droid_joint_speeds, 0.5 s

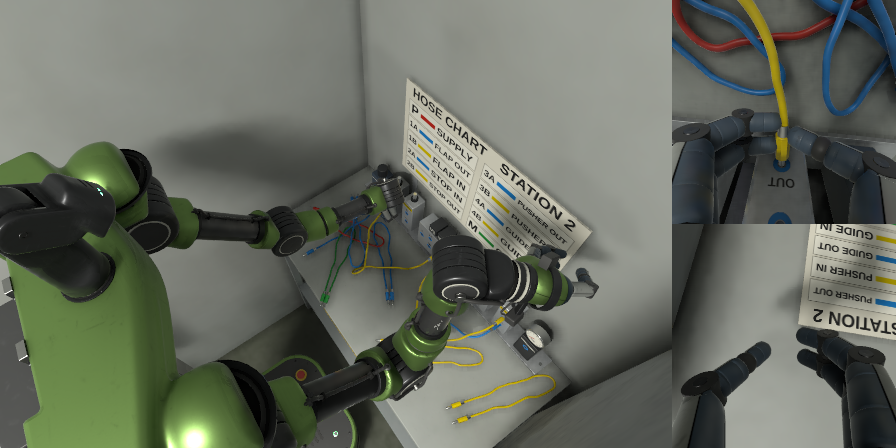R joints 1 42 130 -38 -101 -118, 644 -296 608, 82 0 -57, -15 97 -21, 24, tips 0 -21 145, 12 20 147, -12 20 147. L joints -2 34 46 -42 -78 -74, 685 269 35, 15 1 -99, -3 100 0, 5, tips 0 11 128, 12 -10 130, -12 -12 130. Torso joints 723. Base. Camera 212 -380 1277, 22 48 -85, 83 -54 -10

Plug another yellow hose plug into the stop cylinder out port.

[0.00, 0.00, 0.00, 0.00, 0.00, 0.00, 0.81, 0.000, 0.000, 0.000, 0.000, 0.000, 0.000, 0.000, 0.000, 0.000, 0.02, 0.09, -0.14, 0.01, 0.06, -0.13, 1.00, 0.000, 0.000, 0.000, 0.000, 0.000, 0.000, 0.000, 0.000, 0.000, 0.000, 0.000, 0.000, 0.000]
